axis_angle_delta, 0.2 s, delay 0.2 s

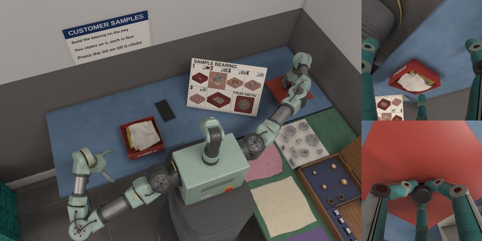R 424 -720 83, 0 0 -100, -23 97 0, 11, tips 0 -15 144, 11 7 144, -11 7 144. L 259 431 166, 20 -22 -95, 27 95 -17, 142, tips 0 82 147, 71 -41 147, -71 -41 147. Base. Camera -449 309 1560, 50 -19 -84, -35 -94 1

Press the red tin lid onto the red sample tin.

right position: -7.3 1.0 6.0; rotation: 0.97 -0.08 -0.24 0.1; gripper: 0.0; thumb: 0.0 1.4 -0.7; index: -2.0 -1.1 -1.4; middle: 2.0 -1.3 -1.4
left position: 0.0 0.0 0.0; thumb: 0.0 0.0 0.0; index: -0.1 0.0 0.0; middle: 0.1 0.0 0.0
base: 0.0 0.0 0.0
